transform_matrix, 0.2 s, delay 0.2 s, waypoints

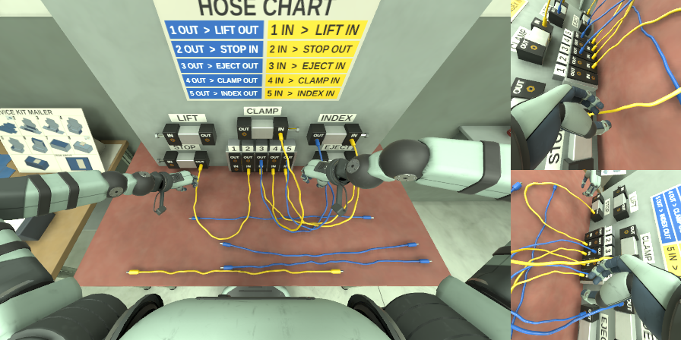R 425 -178 1066, 19 -23 -96, 64 77 -6, 21, tips 13 23 105, 20 56 105, 5 56 105, -8 34 55. L 489 258 927, 25 9 -96, -55 83 -6, 22, tips 13 -22 105, 20 -56 105, 5 -56 105, -8 -34 56. Base. Head 0 54. Camera 127 0 1545, 58 0 -81, 0 -100 0
right matrix: -0.745 0.641 0.186 0.425 0.602 0.766 -0.226 -0.178 -0.287 -0.056 -0.956 1.066; gripper: 0.021; thumb: 0.013 0.023 0.105; index: 0.020 0.056 0.105; middle: 0.005 0.056 0.105; ring: -0.008 0.034 0.055
left matrix: -0.795 -0.553 0.250 0.489 -0.549 0.831 0.093 0.258 -0.259 -0.063 -0.964 0.927; gripper: 0.022; thumb: 0.013 -0.022 0.105; index: 0.020 -0.056 0.105; middle: 0.005 -0.056 0.105; ring: -0.008 -0.034 0.056
base: 0.000 0.000 0.000
head: 0.002 0.947

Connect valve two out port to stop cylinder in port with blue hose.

right matrix: -0.601 0.788 0.130 0.417 0.758 0.614 -0.217 -0.277 -0.252 -0.032 -0.967 1.066
left matrix: -0.728 -0.646 0.229 0.480 -0.642 0.760 0.103 0.260 -0.240 -0.072 -0.968 0.927; thumb: 0.013 -0.021 0.105; index: 0.020 -0.057 0.105; middle: 0.006 -0.056 0.105
